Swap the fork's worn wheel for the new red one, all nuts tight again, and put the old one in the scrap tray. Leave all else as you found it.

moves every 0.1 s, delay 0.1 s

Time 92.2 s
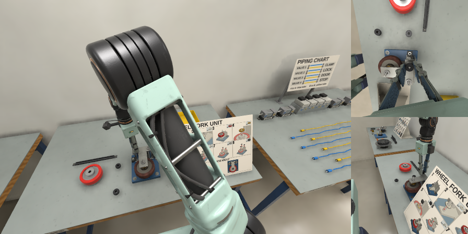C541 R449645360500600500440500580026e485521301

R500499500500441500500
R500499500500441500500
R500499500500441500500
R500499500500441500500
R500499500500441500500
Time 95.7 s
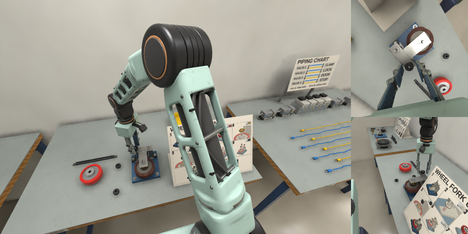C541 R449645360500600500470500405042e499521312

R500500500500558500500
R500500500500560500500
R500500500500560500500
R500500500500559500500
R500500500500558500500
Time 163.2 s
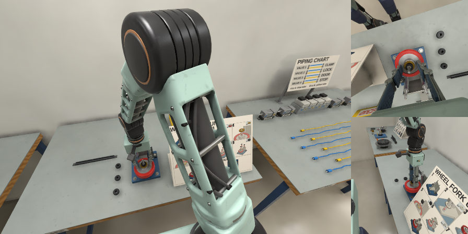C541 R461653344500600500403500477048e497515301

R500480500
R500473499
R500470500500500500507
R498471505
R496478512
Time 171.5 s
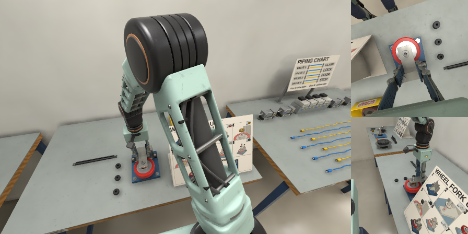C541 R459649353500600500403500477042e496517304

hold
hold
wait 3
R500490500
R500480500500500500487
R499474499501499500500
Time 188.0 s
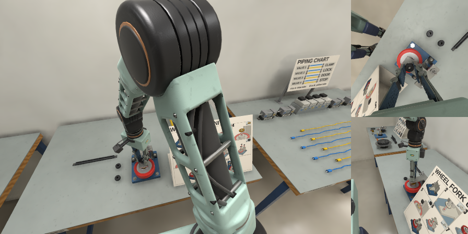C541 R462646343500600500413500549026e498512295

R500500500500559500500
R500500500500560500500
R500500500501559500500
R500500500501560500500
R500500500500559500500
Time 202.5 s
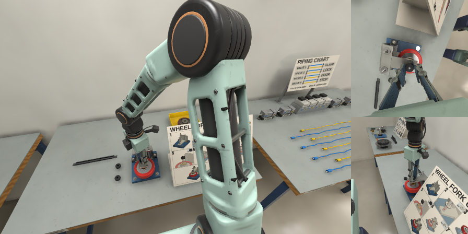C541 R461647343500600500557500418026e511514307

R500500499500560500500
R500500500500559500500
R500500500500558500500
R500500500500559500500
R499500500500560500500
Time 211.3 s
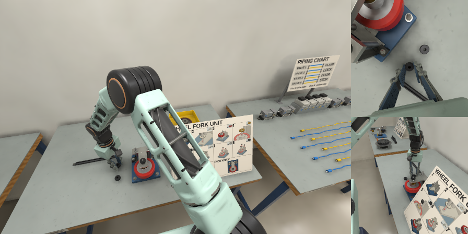C541 R423669353500600501467501406027e479539319

R505460500500473500500
R510457501499461499500
R514457504499452499500
R520459507499447499500
R527462508500446499500
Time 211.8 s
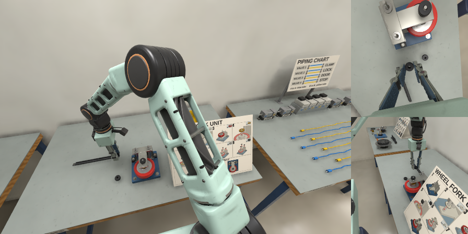C541 R429646354500600501540501408027e494528319

R533468509500446500500
R537474510499447500500
R541482512499446499500
R543490513500447499500
R543498513500446499500
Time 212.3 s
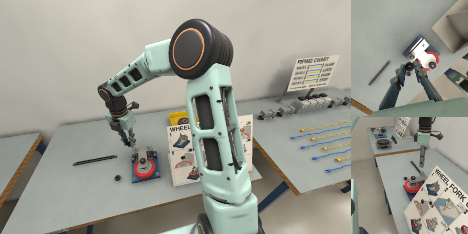C541 R447634359500600501597500476027e511522318

R541503512500447499500
R531509508499457499500
R520513506499468499500
R510513503500481500500
R503510501
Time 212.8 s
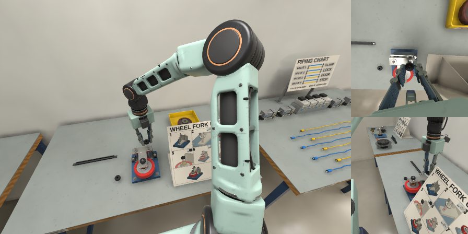C541 R464637364500600500585500553027e527523322

R501506499
R500504499500500499500
hold
R500500500500500500500
hold
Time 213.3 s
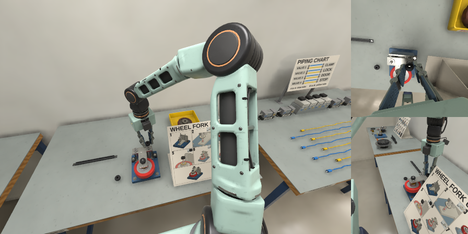C541 R465640364501600500583499555027e528524324

hold
hold
R499501500
R500502500
R500504500
R500505499
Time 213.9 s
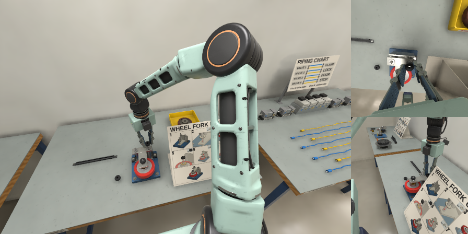C541 R465641364500600500583500555027e528524324

R500505499
R500505500
R500505500
R500505500
R499505500
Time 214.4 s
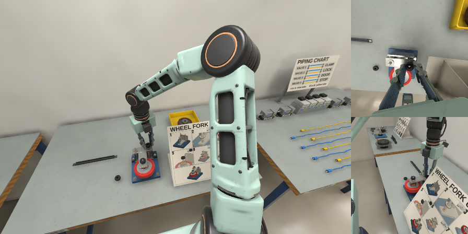C541 R465643364500600500583500555027e527525325

R499505500
R500505500
hold
R500500500
hold
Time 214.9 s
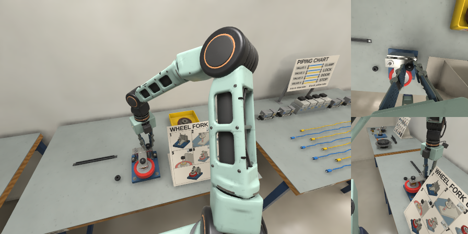C541 R465644364500600500584500555027e527526326

hold
hold
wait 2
R499501500500503500500
R499501500500509500500
R499501500500528500500
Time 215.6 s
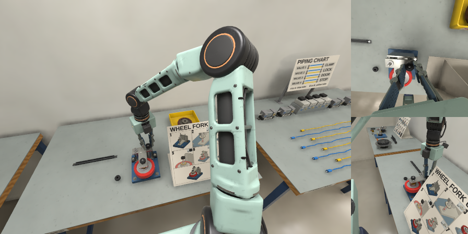C541 R465644364500600500585500552027e527526325

R500501500500547500500
R499501500500555500500
R499501500500558500500
R500501500500558500500
R500501500500558500500
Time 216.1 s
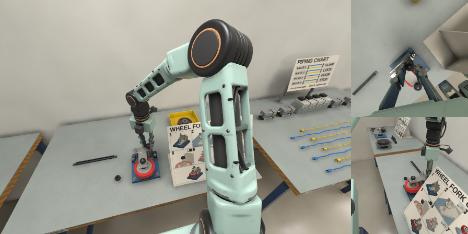C541 R465644364500600500593500464027e520522321

R500501500500557500500
R500501500500557500500
R500501500501557500500
R500501500501557500500
R500501500500558500500
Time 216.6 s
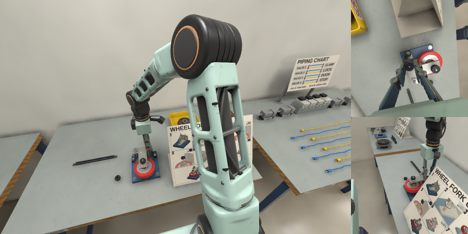C541 R465645364500600500512500401027e512519315

R500501500500558500500
R500501499500557500500
R500501499500556500500
R500501499500556500500
R500501499500557500500
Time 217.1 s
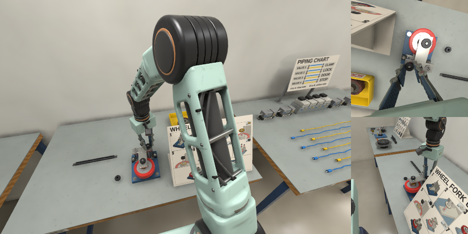C541 R465645364500600500417500444027e505518310

R500501499500557500500
R500501499500558500500
R500501499500558500500
R500501499500557500500
R500501499500557500500
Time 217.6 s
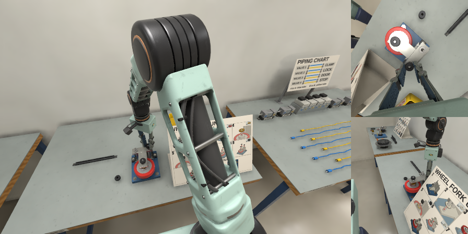C541 R465645364500600500418500557027e496518305

R500501499500556500500
R499501499500557500500
R499501499500557500500
R499501499500557500500
R500501499500557500500
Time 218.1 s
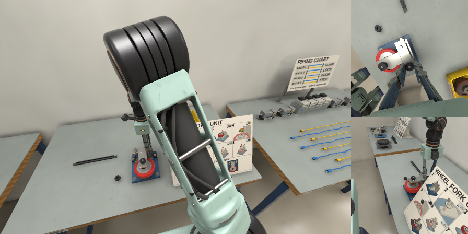C541 R465645364500600500512500599026e489519301

R500501499500557500500
R500501499500553500500
R500501500500534500500
hold
hold
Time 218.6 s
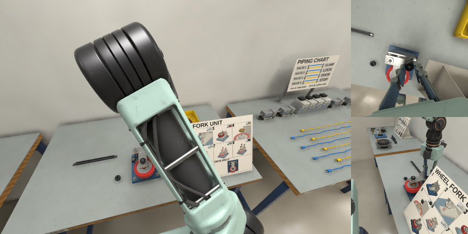C541 R465645364500600500575500566027e483520298

hold
R500501500500475500515
R500501500500450500500
R500501500500440500500
R499500500500440500500
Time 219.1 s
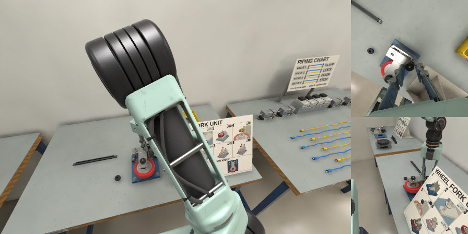C541 R465645364500600500537500593038e486520299

R500500500500440500500
R500500500500441500500
R500500500500442500500
R500500500500442500500
R500499500500440500500
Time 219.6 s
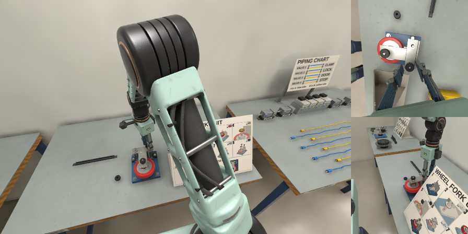C541 R465645364500600500432500574042e494518304

R500499500500440500500
R500500500500442500500
R500500500499442500500
R500500500499442500500
R500500500500441500500
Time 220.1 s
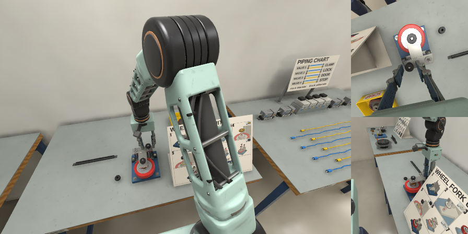C541 R465645364500600500405500470042e501517308

R500500500500442500500
R500500500500440500500
R500500501500441500500
R500500500500441500500
R500500500500442500500
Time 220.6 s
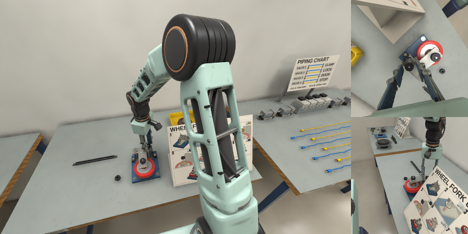C541 R465645364500600500485500401042e508518313

R500501500500440500500
R500501500500441500500
R500500500500442500500
R500500500500441500500
R501500500500449500473
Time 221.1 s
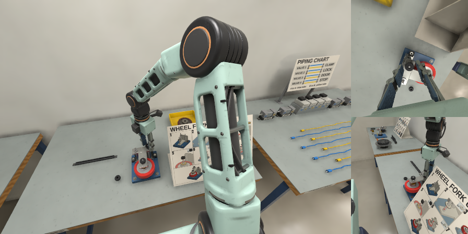C541 R465645364500600500588500453042e518521319

R500500500500491500500
R500500500500535500500
R499500500500556500500
R500500500500559500500
R500500500500559500500
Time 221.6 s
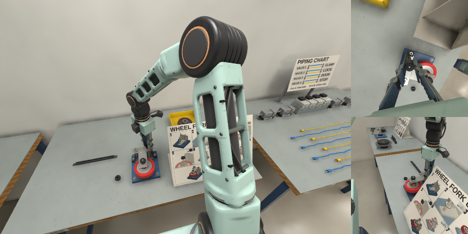C541 R465645364500600500555500416027e514520317

R500500500500560500500
R500500499500559500500
R500500499500559500500
R500500499500559500500
R500500499500560500500
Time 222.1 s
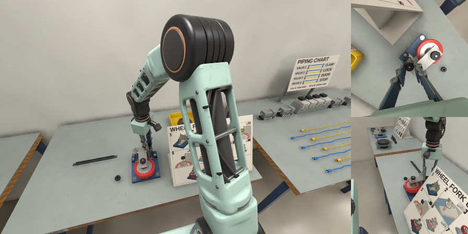C541 R465645364500600500448500415026e506518311

R500500499500559500500
R500500499500559500500
R500500499500559500500
R500500499500559500500
R500500499500560500500
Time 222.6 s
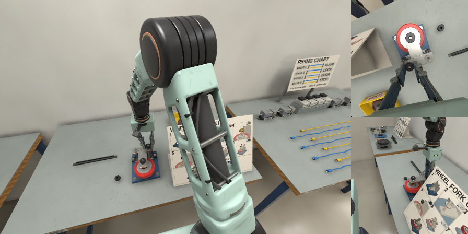C541 R465645364500600500400500498026e500518308

R500500499500560500500
R500500499500559500500
R500500499500558500500
R500500499500560500500
R500500499500560500500
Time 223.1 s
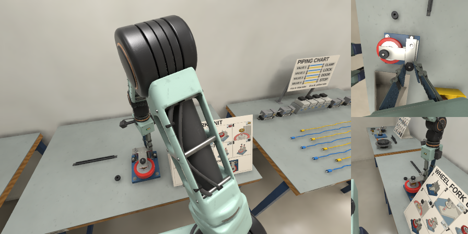C541 R465645364500600500455500589026e493518303

R500500499500559500500
R499500499501560500500
R499500499501559500500
R499500500500554500500
R499500500500534500500
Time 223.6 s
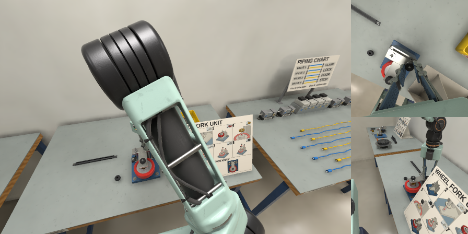C541 R465645364500600500560500580026e485520299

R499500500500512500500
hold
hold
R499500500500474500515
R499500500500449500500
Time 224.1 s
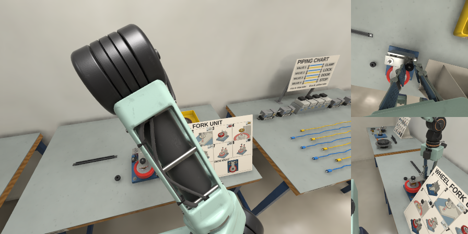C541 R465645364500600500572500569026e482521297

R499500500500441500500
R501499500500440500500
R501500500500441500500
R501500500500440500500
R500500500500440500500
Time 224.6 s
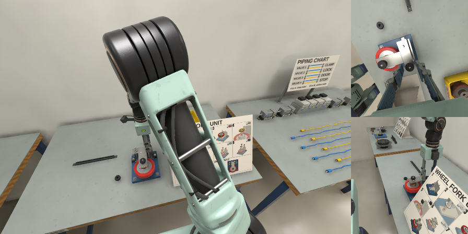C541 R465645364500600500471500596042e490519302

R500500500500441500500
R500500500499441500500
R500500500499442500500
R500500500500441500500
R500500500500441500500
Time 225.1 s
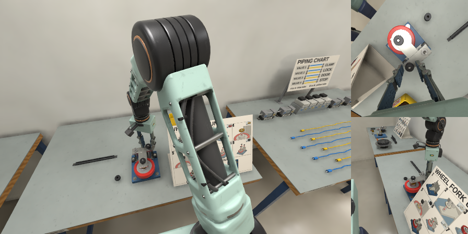C541 R465645364500600500401500515042e498518306

R500500500500441500500
R500500500500440500500
R500500500500440500500
R500500500499442500500
R500500500499442499500e517503512
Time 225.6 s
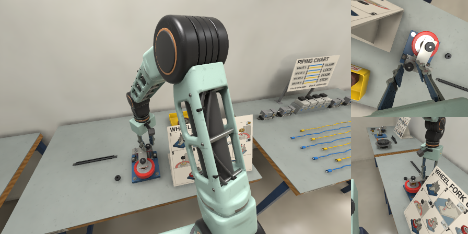C541 R465645364500600501444500417042e505518311

R501500500500441500500
R501500500500441500500
R500500500500442500500
R499501500500441500500
R500501500500440500500
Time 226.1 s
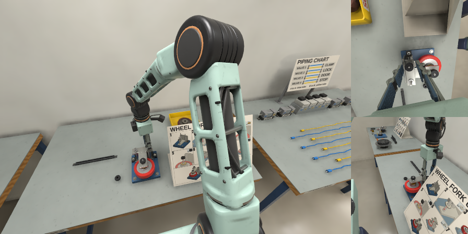C541 R465645364500600500550500413042e514520316

R500500500500442500500
R500500500500450500473
R500500500500491500500
R500500500500535500500
R499500500500555500500
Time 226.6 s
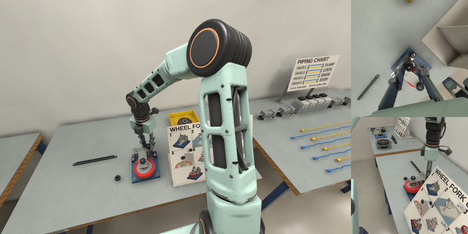C541 R465645364500600500591500458028e519522320

R500500500500560500500
R500500500500560500500
R500500499500560500500
R500500499500559500500
R500500499500558500500
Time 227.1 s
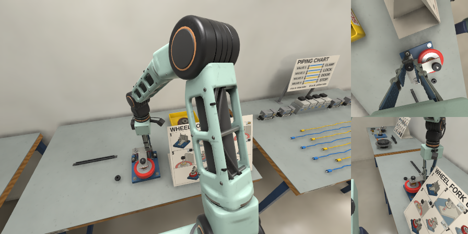C541 R465645364500600500501500400026e511519315

R500500499500559500500
R500500499500559500500
R500500499500558500500
R500500499500559500500
R500500499500559500500
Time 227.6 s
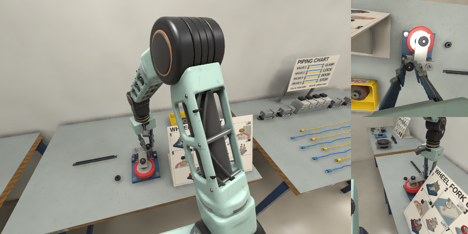C541 R465646364500600500411500454026e504518310

R500500499500560500500
R500500499500560500500
R500500499501559500500
R500500499501559500500
R499500499500560500500
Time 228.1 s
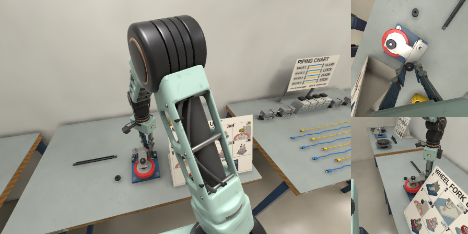C541 R465646364500600500421500561026e496518306

R499500499500559500500
R499500499500558500500
R499500499500559500500
R499500499500558500500
R499500499500559500500
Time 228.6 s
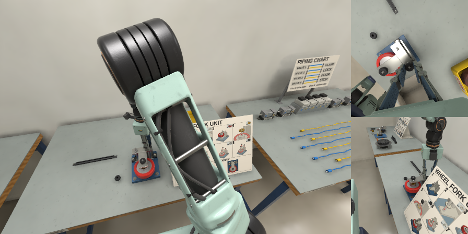C541 R465646364500600500531500595026e487520300

R500500500501555500500
R500500500501534500500
hold
R500500500500502500500
hold
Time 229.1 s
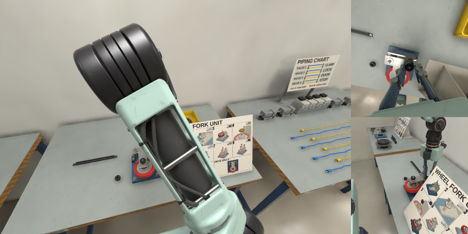C541 R465646364500600500575500566026e483521298

R500500500500496500515
R500500500500475500500
R500500500500452500500
R500499500500443500500
R500499499500441500500
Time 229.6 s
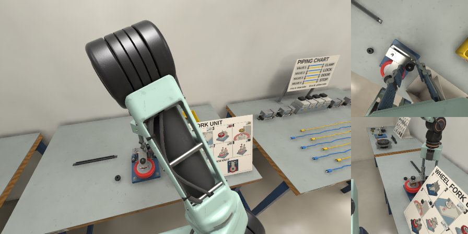C541 R465646364500600500525500597042e487519300

R500500500500441500500
R500500500500440500500
R500500500500441500500
R500500500500441500500
R500500500500441500500
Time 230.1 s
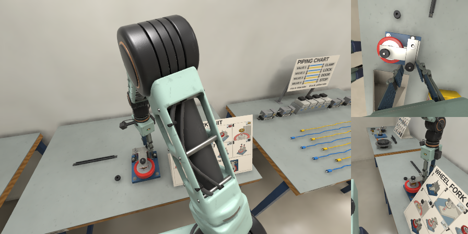C541 R465646364500600501431500573042e494518304

R500500500500442500500
R500500500499442500500
R500500500499442500500
R500500500500441500500
R500500500500440500500
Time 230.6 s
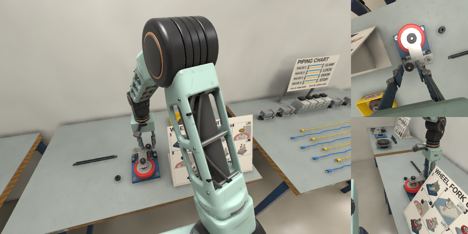C541 R465646364500600500404500471042e501518308

R500500500500441500500
R500500500500441500500
R501500500500441500500
R500500500500440500500
R500501500500441500500
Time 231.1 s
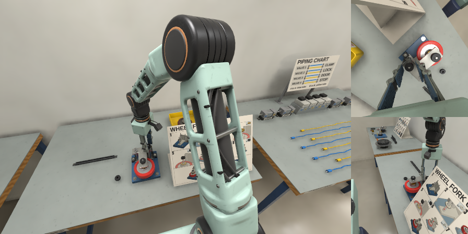C541 R465645364500600500485500401042e508518313

R500500500500441500500
R500500500500441500500
R500500500500442500500
R500500500500442500500
R500500500500449500473
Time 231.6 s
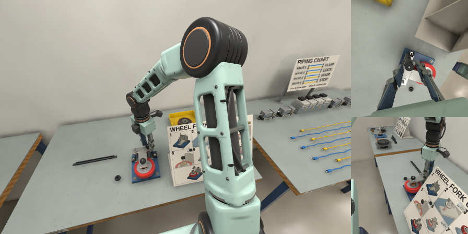C541 R465645364500600500583500444042e516521318

R500501500500491500500
R500500500500535500500
R499500500500556500500
R500500500500560500500
R500500500500559500500
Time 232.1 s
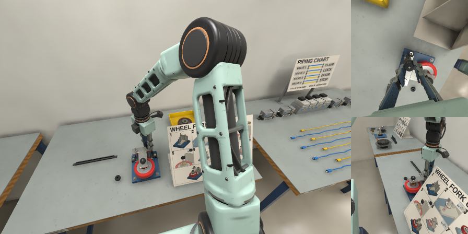C541 R465646364500600500564500423027e516521318

R500500500500560500500
R500500499500559500500
R500500499500559500500
R500500499500559500500
R500500499500559500500
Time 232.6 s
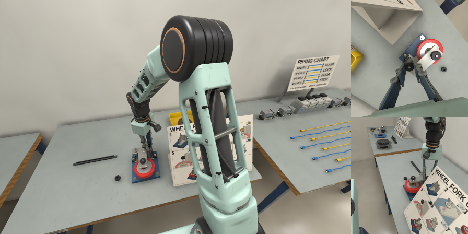C541 R465646364500600500457500410026e508519313

R500500499500558500500
R500500499500559500500
R500499499500559500500
R500499499500559500500
R500499499500558500500
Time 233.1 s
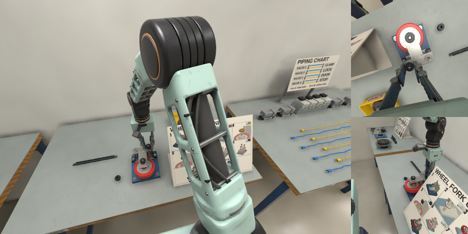C541 R465646364500600500400500499026e500518308

R500499499500559500500
R500499499500559500500
R500499499500560500500
R499499499500560500500
R499499499500559500500
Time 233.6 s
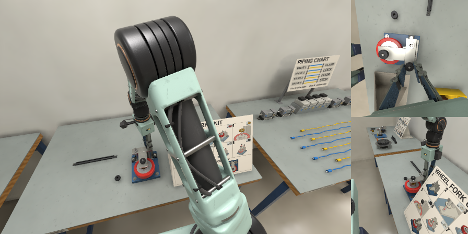C541 R465646364500600500466500594026e491519303

R499499499501558500500
R499500499501559500500
R499500499500560500500
R499500500500555500500
R499499500501534500500
